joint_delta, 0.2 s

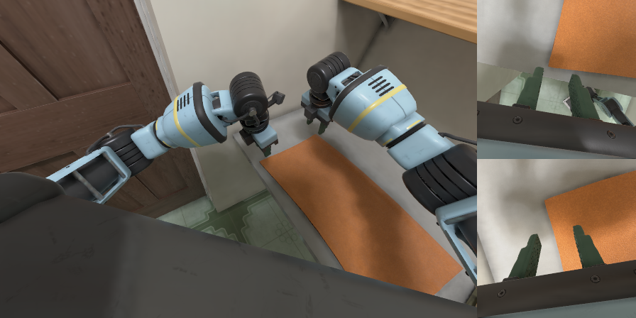R joints 100 11 -69 60 50 -97 -91, 663 -136 893, 20 -21 -96, -73 -69 0, 45. L joints 85 18 -59 101 -124 97 20, 517 25 900, 20 -22 -95, -73 -68 1, 36. Torso joints 412. Base. Head 14 55. Camera 181 17 1308, 56 14 -82, 24 -97 0

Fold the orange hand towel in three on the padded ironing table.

R498501499485498513489497 L497493494488492491497500 B500500500
